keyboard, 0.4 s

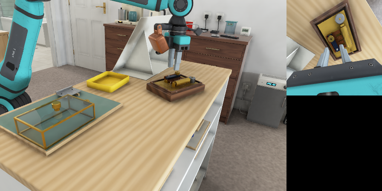R 132 234 792, 0 100 -1, 42 0 -91, 33. Camera 334, 2 42 91, 100 -5 0

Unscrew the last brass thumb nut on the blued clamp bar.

> d8 r1 w5 e4
